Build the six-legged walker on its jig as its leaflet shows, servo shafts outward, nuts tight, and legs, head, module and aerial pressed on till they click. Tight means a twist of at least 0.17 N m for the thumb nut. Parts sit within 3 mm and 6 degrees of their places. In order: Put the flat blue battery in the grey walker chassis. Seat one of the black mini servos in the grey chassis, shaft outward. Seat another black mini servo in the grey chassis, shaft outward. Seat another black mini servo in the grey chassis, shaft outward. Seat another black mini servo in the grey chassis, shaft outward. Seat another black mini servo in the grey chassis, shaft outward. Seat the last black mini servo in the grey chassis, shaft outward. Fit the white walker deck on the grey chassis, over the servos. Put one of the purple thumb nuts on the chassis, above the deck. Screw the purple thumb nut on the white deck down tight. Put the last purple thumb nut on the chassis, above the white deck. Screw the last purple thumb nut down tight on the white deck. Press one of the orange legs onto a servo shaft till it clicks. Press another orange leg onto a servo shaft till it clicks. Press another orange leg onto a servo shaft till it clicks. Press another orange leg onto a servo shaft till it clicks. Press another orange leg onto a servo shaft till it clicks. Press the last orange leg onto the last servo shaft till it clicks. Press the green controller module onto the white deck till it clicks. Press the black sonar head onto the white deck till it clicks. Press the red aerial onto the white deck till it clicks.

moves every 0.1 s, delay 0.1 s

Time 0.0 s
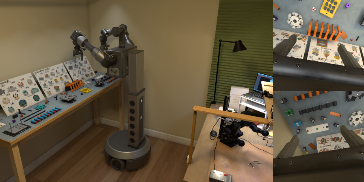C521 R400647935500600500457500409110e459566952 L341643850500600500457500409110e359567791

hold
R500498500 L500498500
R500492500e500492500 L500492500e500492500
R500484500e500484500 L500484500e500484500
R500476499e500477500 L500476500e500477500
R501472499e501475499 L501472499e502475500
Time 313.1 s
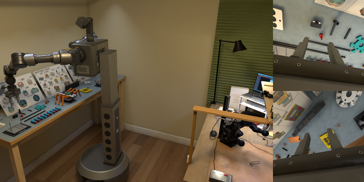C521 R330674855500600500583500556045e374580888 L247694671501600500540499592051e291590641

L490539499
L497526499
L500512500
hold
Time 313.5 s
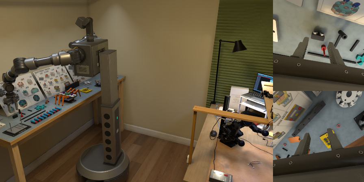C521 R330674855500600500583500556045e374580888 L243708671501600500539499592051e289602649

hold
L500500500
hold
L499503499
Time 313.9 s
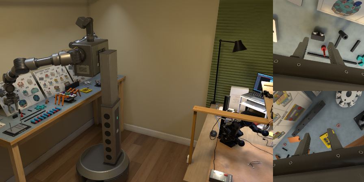C521 R330674855500600500583500556045e374580888 L243708671500600500539500592051e289602649

L500507499
L500513499
L500518499
L500521499
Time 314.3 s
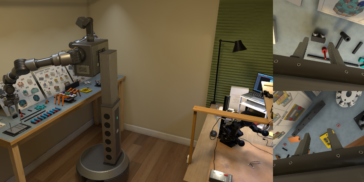C521 R330674855500600500583500556045e374580888 L243712670500600500539499592051e289604650

L500521500500501501500
L500516500
L500510500
L500504500
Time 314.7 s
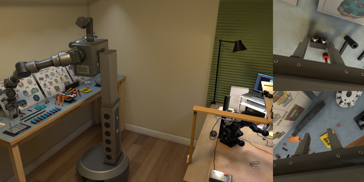C521 R330674855500600500583500556045e374580888 L243720670500600500539500592051e289610652

hold
hold
L500500500500500500460
L500500500500500500460
L500500500500500500460
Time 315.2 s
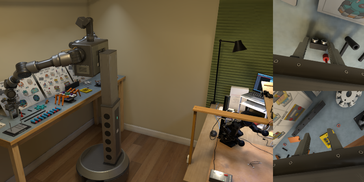C521 R330674855500600500583500556045e374580888 L243720670500600500539500592042e289611653

L501500500500500500460
L501500500500500500490
L500500500500500500490
L500500500500500500490
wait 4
L500491499
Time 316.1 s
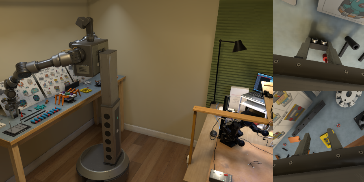C521 R330674855500600500583500556045e374580888 L243720670500600500539500592041e289611653

L500480499
L500462500500502500500
L501449502500506500500
L507441509500515500500
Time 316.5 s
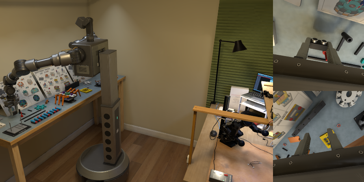C521 R330674855500600500583500556045e374580888 L243710670499600500541500591041e289606649

L517444517500523499500
L530460531500531499500
L539479543500536499500
L545492550499540499500
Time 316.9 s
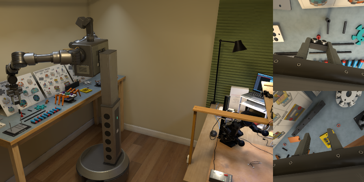C521 R330674855500600500583500556045e374580888 L254690682499600500575500567041e290588644

L546498552500542499500
L547500553500546499500
L547500551500548499500e492502529
L546500550500549500500
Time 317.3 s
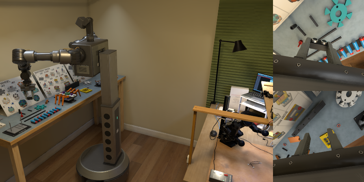C521 R330674855500600500583500556045e374580888 L270690700500600500598500518041e287585651

L547500551500550500500
L546499552500551499500
L546500550500550499500
L547500550500550499500
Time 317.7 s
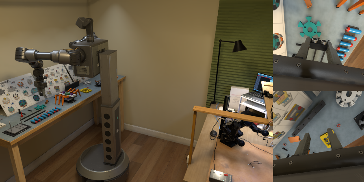C521 R330674855500600500583500556045e374581888 L288690721500600500586500450041e284586668

L548500550500550500500
L549500548500548500500
L551499545500546500500e511498563
L554499539500543500500e515498561
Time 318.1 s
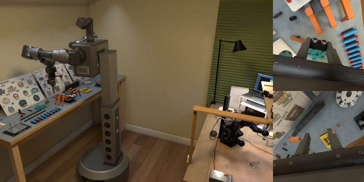C521 R330674855500600500583500556045e374581888 L311690743500600500526500403041e286586699

L559499533500540499500e519499559
L564499522500537499500
L564500511500532500500
L560511502500525500500
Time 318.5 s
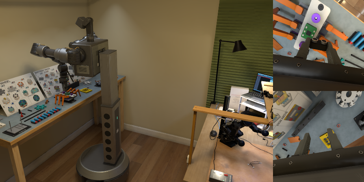C521 R330674855500600500583500556045e374581888 L336689753500600500474500404041e295586723

L549522498500518499500e519537531
L529525497500509499500e510539514
L510522499e504529503
L500513499e502514500
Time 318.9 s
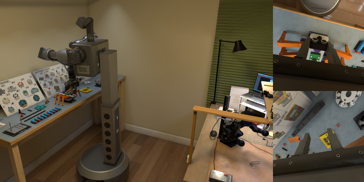C521 R330674855500600500583500556045e374581888 L349697753500600500458500409041e300597731

hold
hold
L501500500
hold
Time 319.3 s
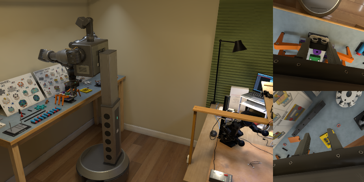C521 R330674855500600500583500556045e374580888 L349699753500600500459500409041e301601731

L499500499500501500500
L499500498
L499501498
L500503499
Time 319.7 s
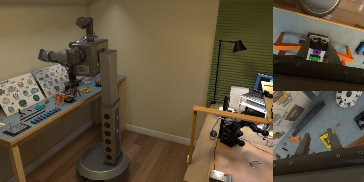C521 R330674855500600500583500556045e374580888 L349700752500600500458500409041e300601731

L500504499
L500505500
L500506500
L500507500
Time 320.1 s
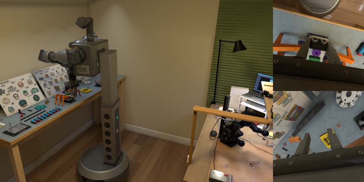C521 R330674855500600500583500556045e374580888 L349701752500600500458500409041e300602730

L500508500e501511498
L500509500e499515495
L500510500e499518494
L500510500e500516495
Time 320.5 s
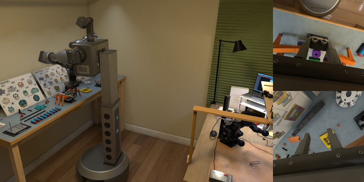C521 R330674855500600500583500556045e374580888 L349703752500600500458500409041e300605730

Le500512496
L499507500
L498505501
L498502501
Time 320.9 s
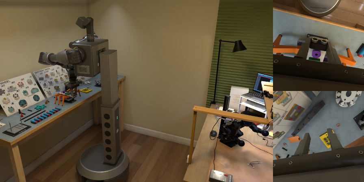C521 R330674855500600500583500556045e374580888 L349703752499600500458500409041e300607729

L499500500
L500500500
L500499500
hold
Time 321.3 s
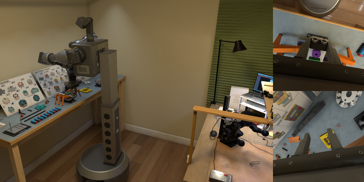C521 R330674855500600500583500556045e374581888 L349702752500600500458500409041e300607729

hold
hold
L500499500500500500510
hold
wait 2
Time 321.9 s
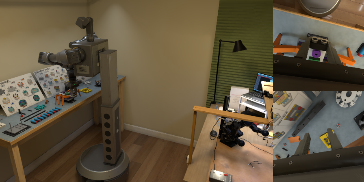C521 R330674855500600500583500556045e374580888 L349702752500600500458500409048e300606729

hold
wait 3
L501491499
L499480499500499500500
L491465500500495501500
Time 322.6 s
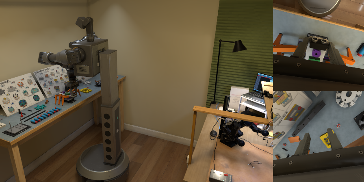C521 R330674855500600500583500556045e374580888 L349701752500600500458500409051e300605729

L479459499500489500500
L458472498500480500500
L440492495500471500500
L432506487500463500500
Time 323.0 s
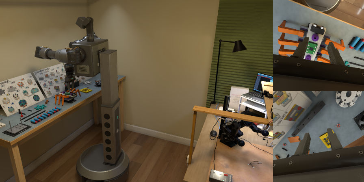C521 R330674855500600500583500556045e374580888 L341687752500600500472500404051e295593722

L433509476500459500500
L439508465500456500500
L445506457501453500500
L450503451501450501500
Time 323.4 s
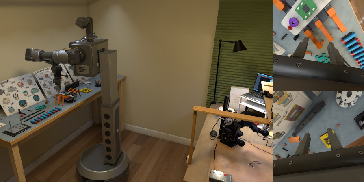C521 R330674855500600500583500556045e374580888 L314690743500600499527499404051e286593698

L453502448500449501500
L454501446500447500500
Re500500500 L456501445500447500500e506498438
L457500445500449500500
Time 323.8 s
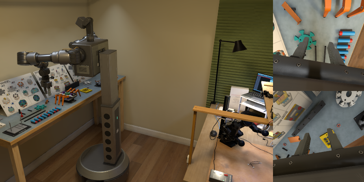C521 R330674855500600500583500556045e374580888 L294691722500600500584500446051e284594669

L456499444499450500500
L456499444500452500500
L456501444500454501500
L457503444500458501500
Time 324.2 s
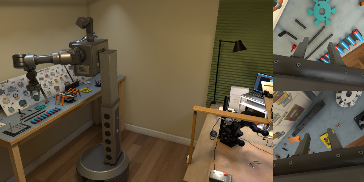C521 R330674855500600500583500556045e374580888 L276691700501600500599499515051e289594647

L458508447499463500500
L464521455499469500500
L474534467500476501500
L485535481500486501500e500519503
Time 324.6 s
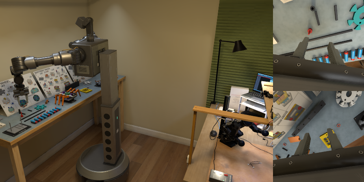C521 R330674855500600500583500556045e374580888 L258697677501600500574499567051e293600636

L494526494
L499514501
hold
L501500502
